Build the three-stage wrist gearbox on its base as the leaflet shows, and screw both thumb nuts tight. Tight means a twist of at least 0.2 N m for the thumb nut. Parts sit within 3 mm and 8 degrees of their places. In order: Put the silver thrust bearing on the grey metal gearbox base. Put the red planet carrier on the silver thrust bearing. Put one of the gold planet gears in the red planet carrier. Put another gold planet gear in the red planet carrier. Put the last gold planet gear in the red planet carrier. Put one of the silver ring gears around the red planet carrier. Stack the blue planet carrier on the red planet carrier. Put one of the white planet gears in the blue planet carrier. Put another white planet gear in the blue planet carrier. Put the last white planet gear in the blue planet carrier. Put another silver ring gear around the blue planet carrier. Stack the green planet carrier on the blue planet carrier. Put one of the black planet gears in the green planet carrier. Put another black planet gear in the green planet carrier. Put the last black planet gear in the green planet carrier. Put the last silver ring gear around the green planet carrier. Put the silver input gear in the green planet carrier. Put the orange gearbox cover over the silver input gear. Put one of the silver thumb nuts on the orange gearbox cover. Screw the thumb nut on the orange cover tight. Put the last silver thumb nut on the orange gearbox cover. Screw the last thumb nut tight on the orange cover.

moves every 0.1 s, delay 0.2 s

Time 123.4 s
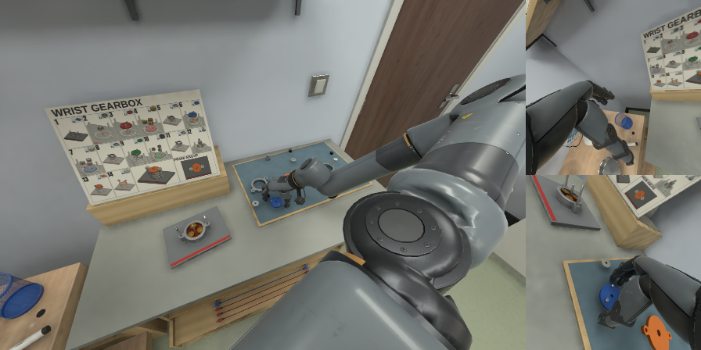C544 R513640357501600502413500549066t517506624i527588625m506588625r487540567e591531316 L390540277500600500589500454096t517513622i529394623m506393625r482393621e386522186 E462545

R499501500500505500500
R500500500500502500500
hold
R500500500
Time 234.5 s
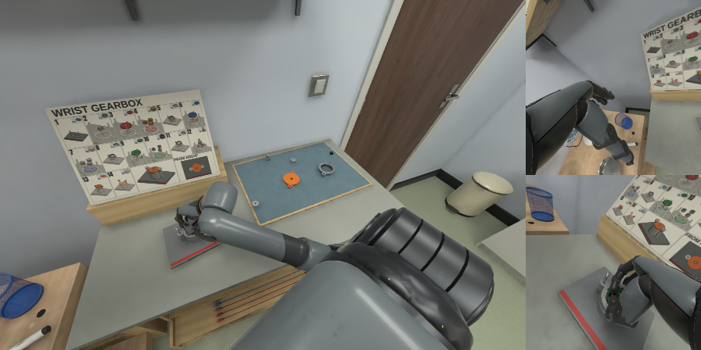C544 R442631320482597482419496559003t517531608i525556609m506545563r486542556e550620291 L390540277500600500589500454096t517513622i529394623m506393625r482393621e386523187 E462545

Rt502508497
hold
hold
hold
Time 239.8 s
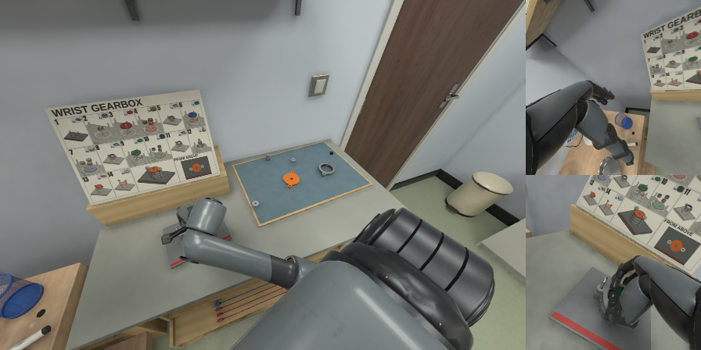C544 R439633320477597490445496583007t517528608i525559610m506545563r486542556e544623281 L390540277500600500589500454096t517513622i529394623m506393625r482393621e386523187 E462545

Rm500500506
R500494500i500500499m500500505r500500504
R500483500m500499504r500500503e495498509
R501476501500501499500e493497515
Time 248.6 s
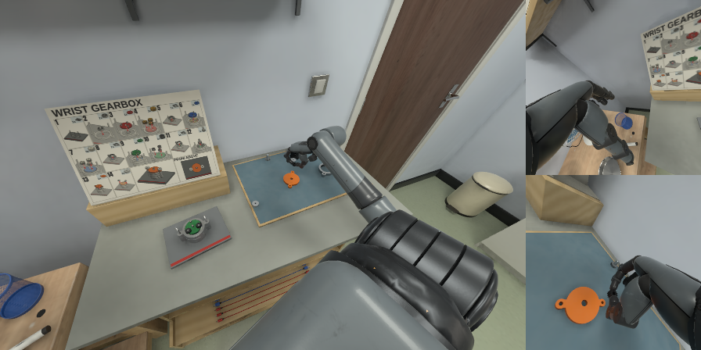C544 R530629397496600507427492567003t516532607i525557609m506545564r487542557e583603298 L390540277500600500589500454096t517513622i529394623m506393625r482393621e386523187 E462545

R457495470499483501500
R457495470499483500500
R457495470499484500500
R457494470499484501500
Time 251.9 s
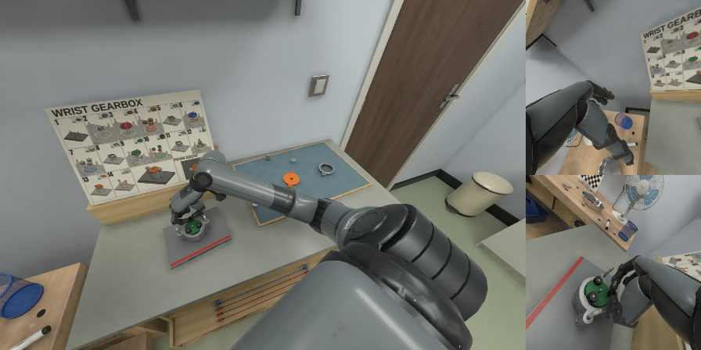C544 R439631330493600498410493457003t517532607i525557609m506545564r486543557e544606317 L390540277500600500589500454096t517513622i529394623m506393625r482393621e386523187 E462545

R500504500
R500500500
hold
hold
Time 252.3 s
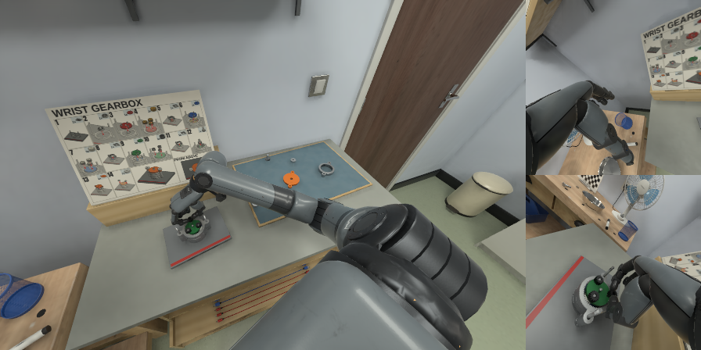C544 R438632330493600498410493457003t517531607i525557609m506545564r486543557e544606317 L390540278500600500589500454096t517513622i529394623m506393625r482393621e385523187 E462545

hold
hold
hold
hold
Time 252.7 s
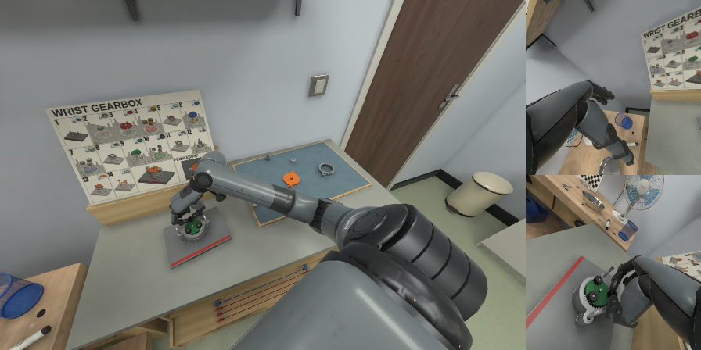C544 R439631330493600498410493457003t517531607i525557609m506545564r486543557e544606317 L390540277500600500589500454096t517513622i529394623m506393625r482393621e386523187 E462545

hold
hold
R500500501
R500501501
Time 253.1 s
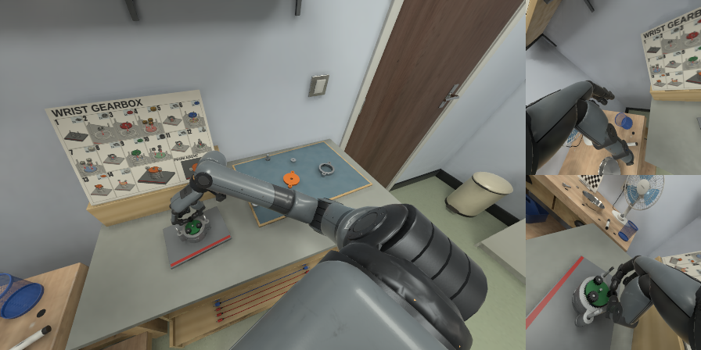C544 R439631330493600498410493457003t517531607i525557609m506545564r486543557e544606317 L390540277500600500589500454096t517513622i529394623m506393625r482393621e386523187 E462545

R501501501
R502501499
hold
R500501498
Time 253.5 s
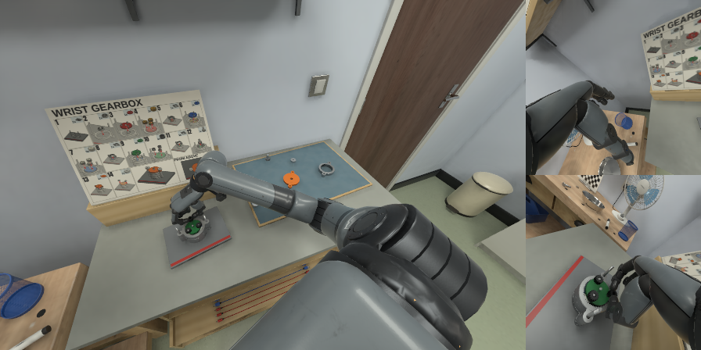C544 R439631330493600498410493457003t517531607i525557609m506545564r486543557e544606317 L390540277500600500589500454096t517513622i529394623m506393625r482393621e386523187 E462545

hold
R499501499
R498501499
R498501500
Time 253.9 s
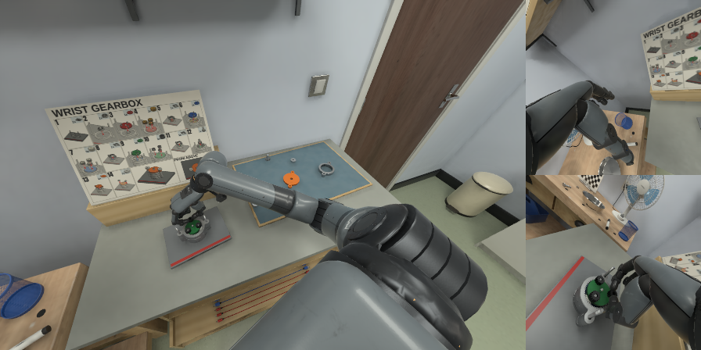C544 R439631330493600498410493457003t517531607i525557609m506545564r486543557e544606317 L390540278500600500589500454096t517513622i529394623m506393625r482393621e385523187 E462545

R498501501
R499500502
R500500502
hold
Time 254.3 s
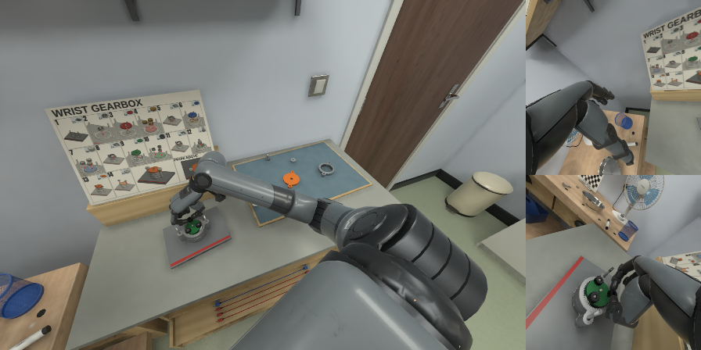C544 R438631330493600498410493457003t517531607i525557609m506545564r486543557e544606317 L390540277500600500589500454096t517513622i529394623m506393625r482393621e385523187 E462545

hold
R500499500
R501499500
hold
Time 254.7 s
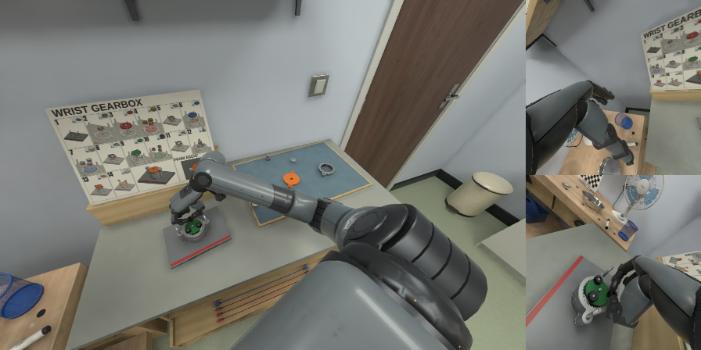C544 R438631330493600498410493457003t517531607i525557609m506545564r486543557e544606317 L390540277500600500589500454096t517513622i529394623m506393625r482393621e386523187 E462545

hold
R500499500
hold
hold
hold
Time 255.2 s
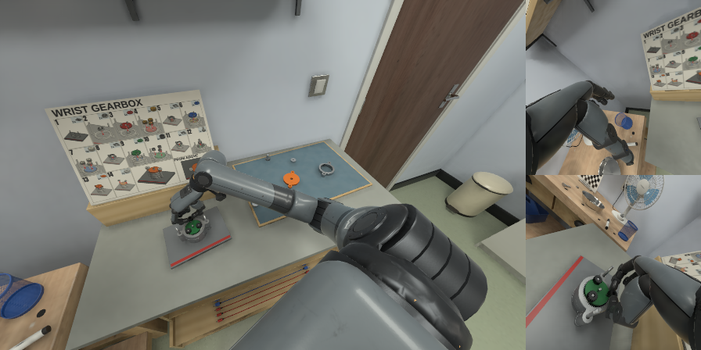C544 R438631330493600498410493457003t517531607i525557609m506545564r486543557e544606317 L390540277500600500589500454096t517513622i529394623m506393625r482393621e386523187 E462545

hold
R500500499
hold
R500501499
R500502499
R500503500
R500503500
R500500500
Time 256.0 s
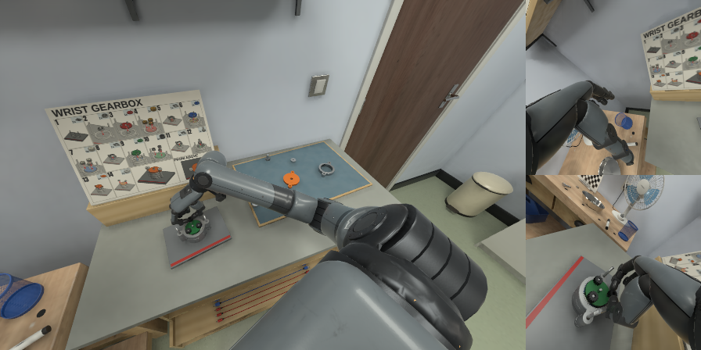C544 R438631330493600498410493457003t517531607i525557609m506545564r486543557e544606317 L390540277500600500589500454096t517513622i529394623m506393625r482393621e386523187 E462545

Rt503510497i499490494
hold
hold
hold
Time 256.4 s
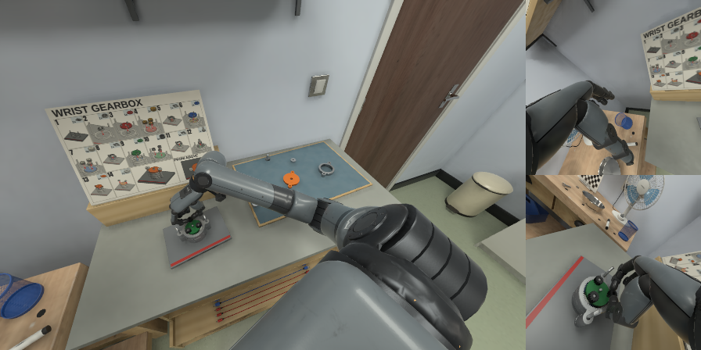C544 R438631330493600498410493457003t517531607i525557609m506545564r486543557e544606317 L390540277500600500589500454096t517513622i529394623m506393625r482393621e386523187 E462545

hold
hold
R501500501
R502501502
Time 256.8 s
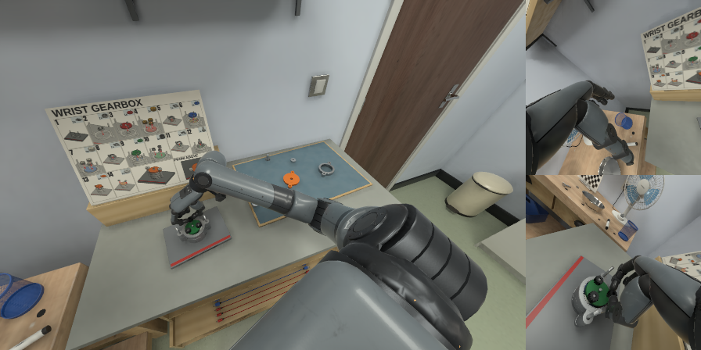C544 R438631330493600498410493457003t517531608i525557609m506545564r486543557e544606317 L390540277500600500589500454096t517513622i529394623m506393625r482393621e386523187 E462545

R502501501
R502501499
R501501497
R499501497
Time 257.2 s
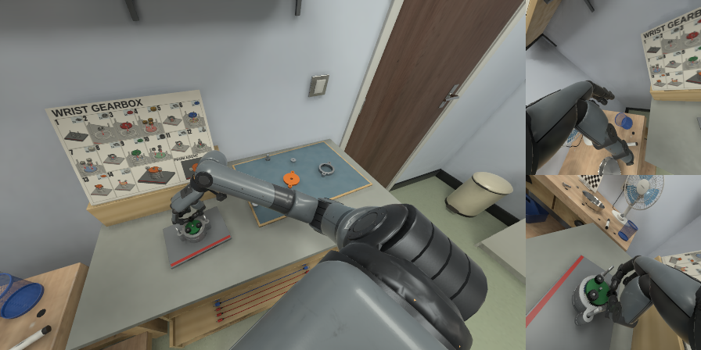C544 R439631331493600498410493457003t518531608i525557609m506545564r486543557e544606317 L390540277500600500589500454096t517513622i529394623m506393625r482393621e386523187 E462545

R498501498
R497500499
R497500500
R498500502
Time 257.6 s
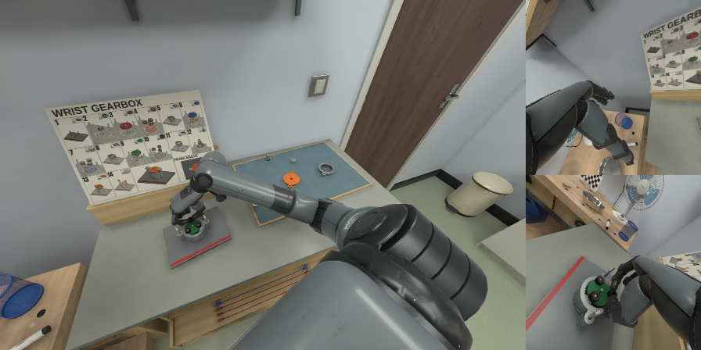C544 R439631330493600498410493457003t517531608i525557609m506545564r486543557e544606317 L390540277500600500589500454096t517513622i529394623m506393625r482393621e385523187 E462545

R499500503
R501500503
R502501502
R503501501
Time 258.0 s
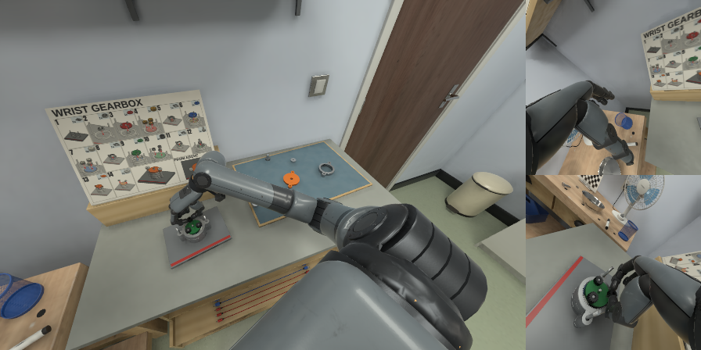C544 R438631330493600498410493457003t518531608i525557609m506545564r486543557e544606317 L390540277500600500589500454096t517513622i529394623m506393625r482393621e386523187 E462545

R503501499
R502502497
hold
hold
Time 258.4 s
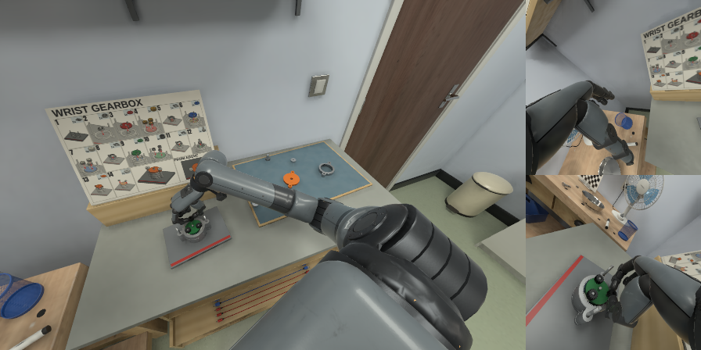C544 R439631331493600498410493457003t518531608i525557609m506545564r486543557e544606317 L390540277500600500589500454096t517513622i529394623m506393625r482393621e386523187 E462545

R501501499
hold
hold
R500500500
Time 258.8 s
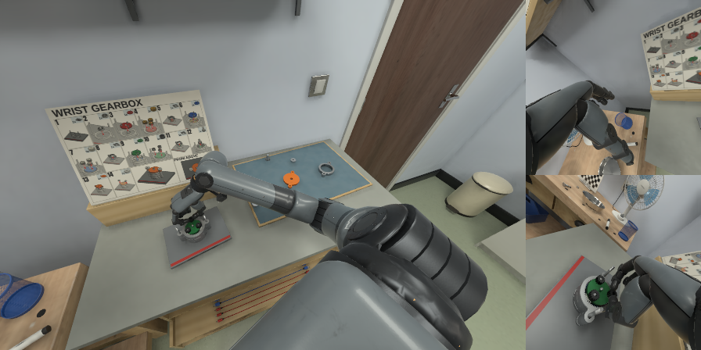C544 R439631330493600498410493457003t517531608i525557608m506545564r486543557e545606317 L390540277500600500589500454096t517513622i529394623m506393625r482393621e386523187 E462545

hold
hold
R499500500
R498500500
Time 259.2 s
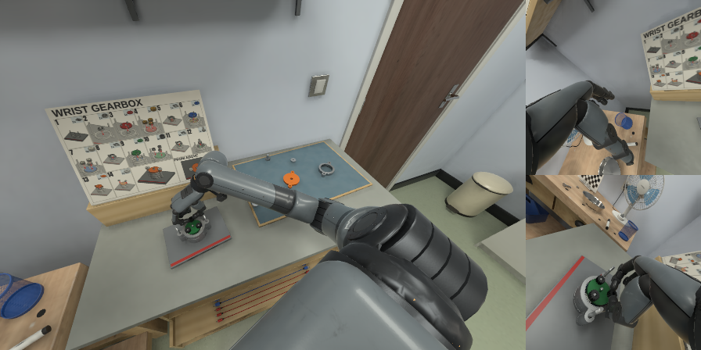C544 R439631330493600498410493457003t517531608i525557608m506545564r486543557e545606317 L390540277500600500589500454096t517513622i529394623m506393625r482393621e386523187 E462545

R497500500
R498501501
R500502500
R500502500
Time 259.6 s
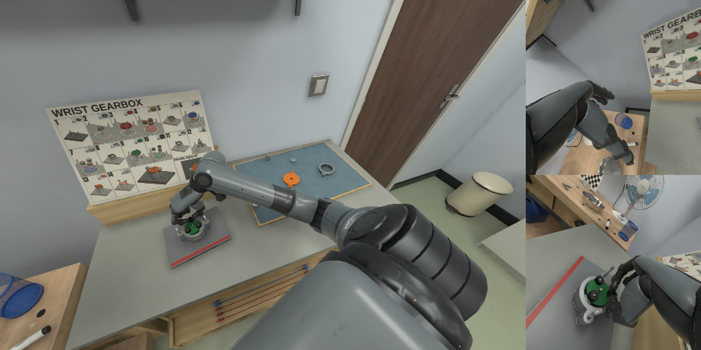C544 R438631330493600498410493457003t517531608i525557608m506545564r486543557e544606317 L390540277500600500589500454096t517513622i529394623m506393625r482393621e386523187 E462545

R500503500t501510496
R500503501
R500503501
R500503501
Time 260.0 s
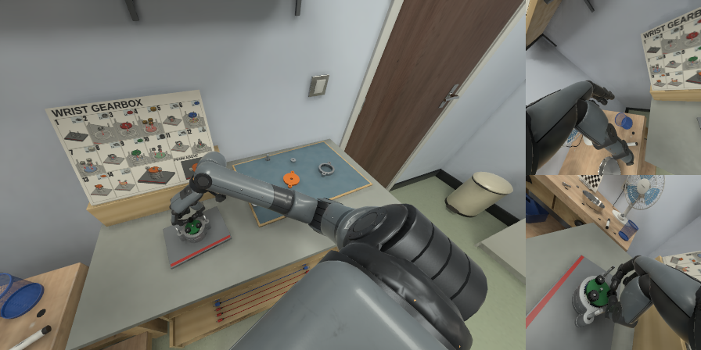C544 R438632330493600498410493457003t518531608i525557608m506545564r486543557e544606317 L390540278500600500589500454096t517513622i529394623m506393625r482393621e385523187 E462545

R500503501
hold
hold
hold
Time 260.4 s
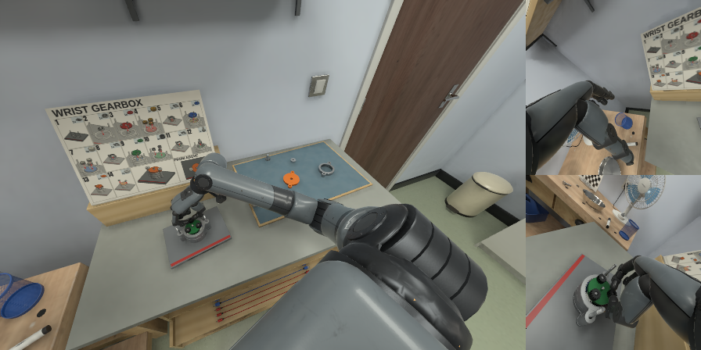C544 R438633330493600498410493457003t517531608i525557608m506545564r486543557e544606317 L390540278500600500589500454096t517513622i529394623m506393625r482393621e385523187 E462545

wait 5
Rt501505498i500495497
Rt500499500i500499500
Ri500501500
Rt500498500i500502500
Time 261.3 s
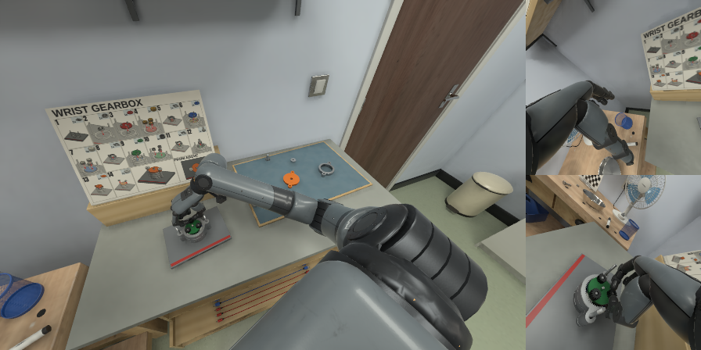C544 R438634330493600498410493457003t517531608i525557609m506545564r486543557e544606317 L390540278500600500589500454096t517513622i529394623m506393625r482393621e385523187 E462545

Rt500498500i500503500
Rt500497500i500503500
Rt500496500i500504500
Rt500499500i500504500m500499504r500499503
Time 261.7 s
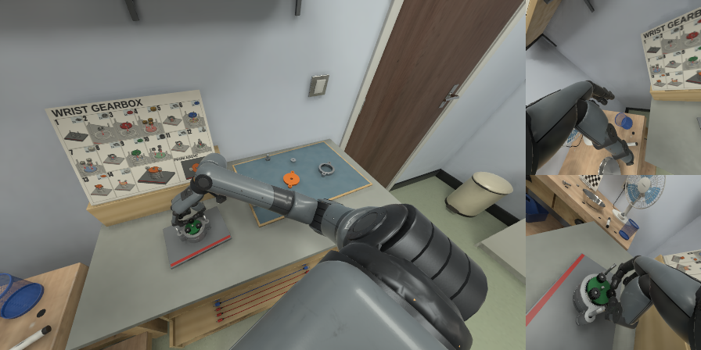C544 R438634330493600498410493457007t517529608i525559609m506545564r486543557e544606317 L390540277500600500589500454096t517513622i529394623m506393625r482393621e386523187 E462545

Rm500499507r500498506
Ri500502500m500498507r500497507
R500496499m500500506r500499506
R500489499m500500505r500500504
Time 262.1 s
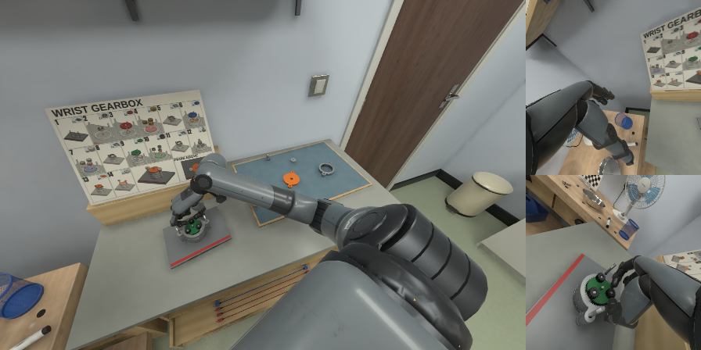C544 R438634330493600498410493457010t517527608i525564609m506544569r487541561e544606317 L390540277500600500589500454096t517513622i529394623m506393625r482393621e386523187 E462545

R500483500r500500503
R500479500
R500479500
R500483500t500501500
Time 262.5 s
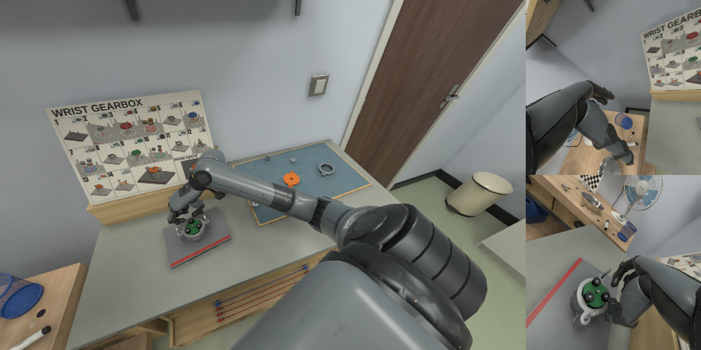C544 R438628330493600498410493457010t517527608i526564609m506544574r487540566e544605318 L390540277500600500589500454096t517513622i529394623m506393625r482393621e386523187 E462545

R500489500
R500495500
hold
hold
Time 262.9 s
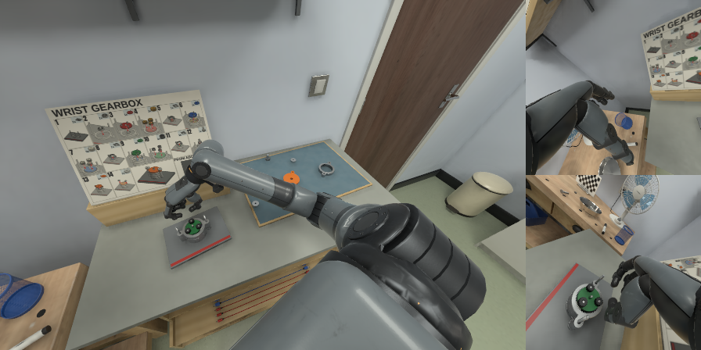C544 R438622330493600498410493457009t517528608i526564609m506544575r487540567e543603320 L390540277500600500589500454096t517513622i529394623m506393625r482393621e386523187 E462545

hold
Rt500497504i500505506m500500505
Rt500486512i501517515m500502521
Rt500472515i503532515m500523541
Rt500466511i503533509m500555544
Rt500472503i502525500m500554529
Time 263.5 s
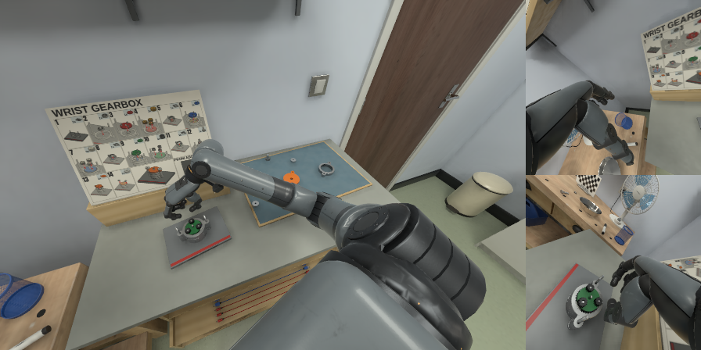C544 R438622330493600498410493457015t517525612i526570616m506543581r487540567e543603320 L390540277500600500589500454096t517513622i529394623m506393625r482393621e386523187 E462545

Rm500542509
Rt500493498m500520500
hold
hold
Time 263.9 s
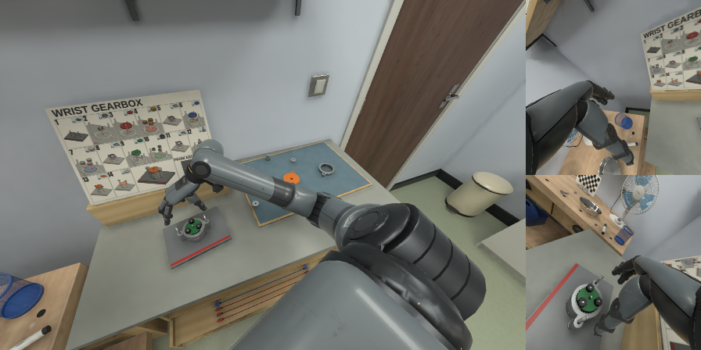C544 R438622330493600498410493457095t517490623i529605624m506598625r487540567e543603320 L390540277500600500589500454096t517513622i529394623m506393625r482393621e386523187 E462545

hold
R503492501500502500500
R507484503500504500500
R517484509500506500500
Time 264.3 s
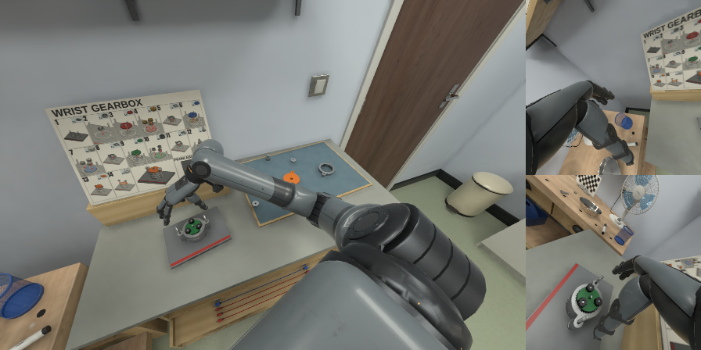C544 R438622330493600498410493457096t516487622i529606623m506607625r487540567e543603320 L390540277500600500589500454096t517513622i529394623m506393625r482393621e386523187 E462545

R528489515500508500500
R538496520500508500500
R543501523500508499500
R544504524500509499500
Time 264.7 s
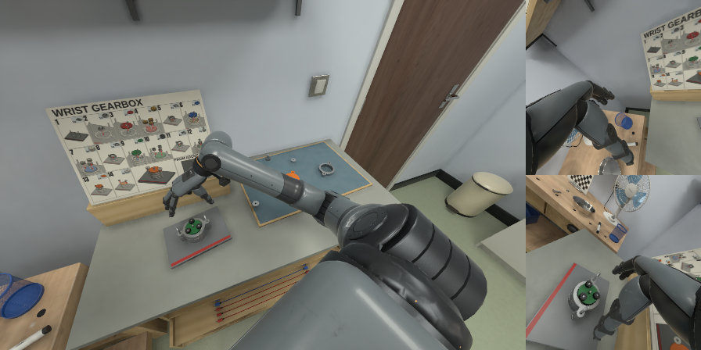C544 R443616333493600498407493464096t516487622i529606623m506607625r487540567e549602320 L390540278500600500589500454096t517513622i529394623m506393625r482393621e386523187 E462545

R543505524500509499500e532500485
R543505524501509499500
R544506524500510499500
R544506524500510499500
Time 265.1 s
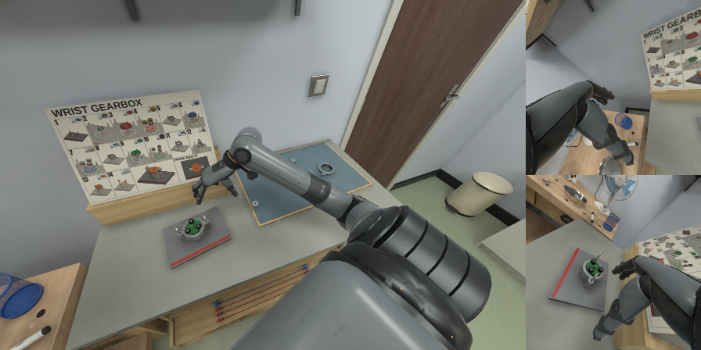C544 R464617345493600499403493478096t516487622i529606623m506607625r487540567e564602315 L390540277500600500589500454096t517513622i529394623m506393625r482393621e385523187 E462545

R543506524500510499500
R543505524500510499500
R544505523500510498500
R544506523501510498500
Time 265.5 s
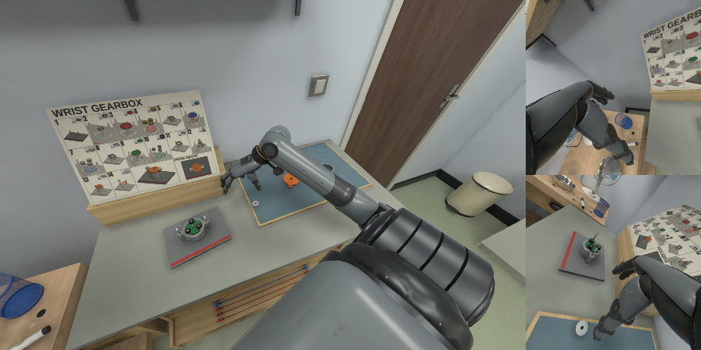C544 R483619356493600501400493493096t516487622i529606623m506607625r487540567e577601308 L390540277500600500589500454096t517513622i529394623m506393625r482393621e385523187 E462545

R543506524501510499500
R543506524500510499500e510499487
R544505524500510499500e508499489
R544506524500510499500
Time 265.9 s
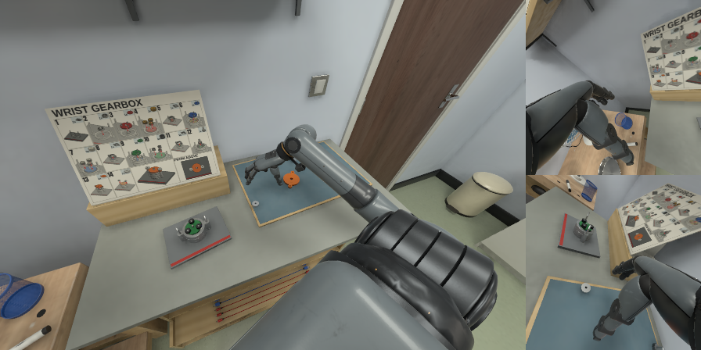C544 R502622366495600502401495508096t516487622i529606623m506607625r487540567e585599301 L390540277500600500589500454096t517513622i529394623m506393625r482393621e386523187 E462545

R543506524500511499500
R543505524500511499500
R544505524500510499500
R543505524500510499500
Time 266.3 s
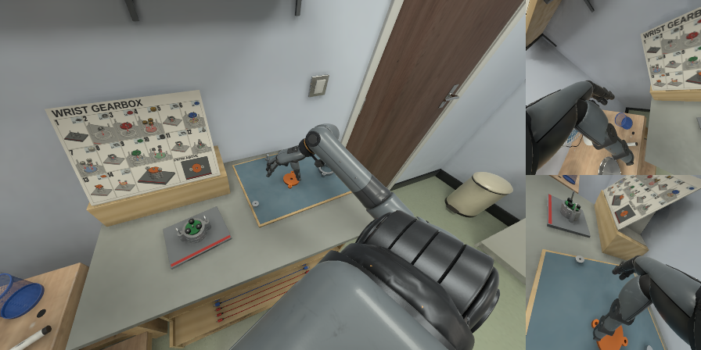C544 R521624377496600503403495524096t516487622i529606623m506607625r487540567e588598297 L390540277500600500589500454096t517513622i529394623m506393625r482393621e386523187 E462545

R543505524500510499500
R544505523500509499500
R544505523500509499500
R543506524501509498500
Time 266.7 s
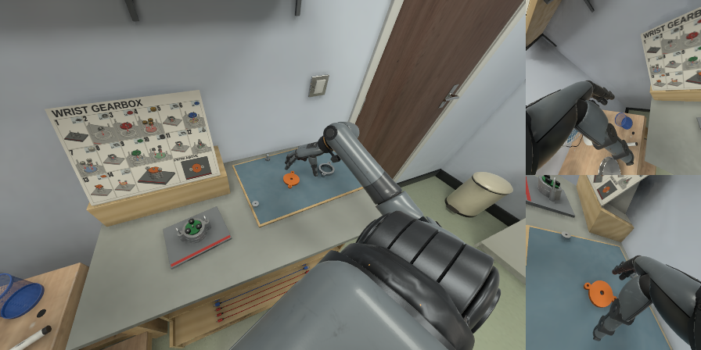C544 R538626387497600503407496537096t516487622i529606623m506607625r487540567e590596297 L390540277500600500589500454096t517513622i529394623m506393625r482393621e386523187 E462545

R543506524501509498500
R540507522500509499500
R536508520500509499500
R526509515500508499500
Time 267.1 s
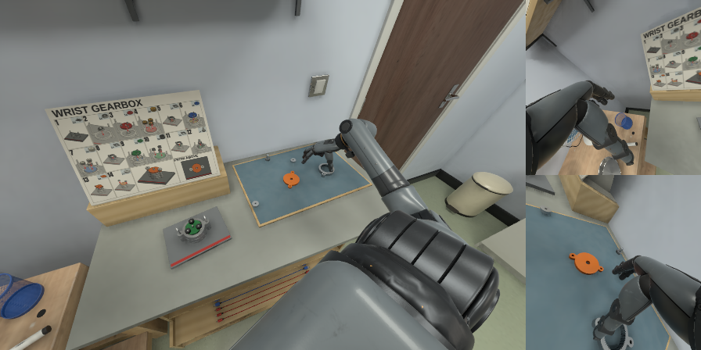C544 R560629399499600503414497551096t516487622i529606623m506607625r487540567e591594300 L390540277500600500589500454096t517513622i529394623m506393625r482393621e386523187 E462545

R516510509500507499500
R508506504
hold
hold
